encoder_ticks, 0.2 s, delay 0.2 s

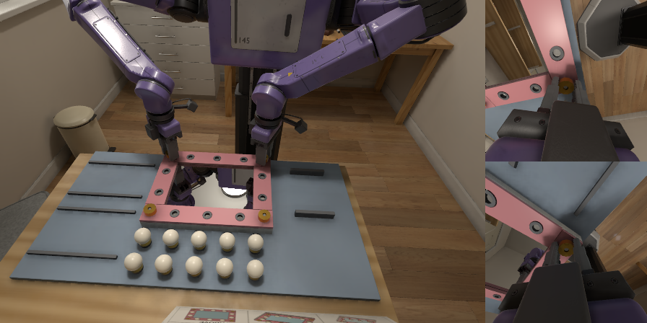R joints 126 53 27 127 -75 -60 119, 382 -246 879, 0 0 -100, -64 -77 0, 28. L joints 109 16 53 116 -69 -64 -2, 363 30 880, 0 0 -100, -93 37 0, 29. Torso joints 791. Base. Camera 920 18 1398, -71 -6 -70, -11 99 3
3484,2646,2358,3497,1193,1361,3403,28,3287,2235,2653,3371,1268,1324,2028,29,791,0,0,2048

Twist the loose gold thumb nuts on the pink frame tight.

3505,2628,2334,3499,1199,1384,3601,20,3235,2271,2698,3372,1247,1258,1578,20,791,0,0,2048
